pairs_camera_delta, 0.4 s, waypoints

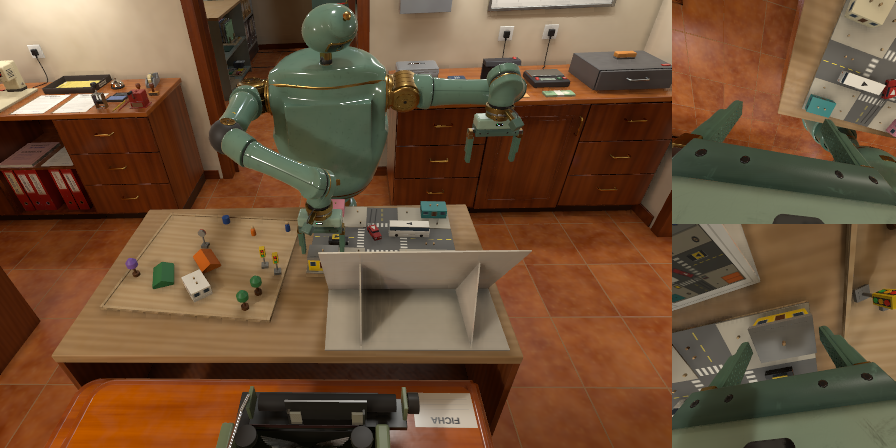R -36 69 1127, 5 80 60, -100 -1 9, 94. L 429 -187 1154, 4 79 61, -100 2 5, 110. Base. Camera 812, -4 -79 -61

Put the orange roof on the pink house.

R: position x=-51 y=-29 z=-16 rotation rx=+3.0 ry=+5.7 rz=+4.1 | L: position x=+0 y=+0 z=+0 | base forward=+0 left=+0 turn_left=+0.0
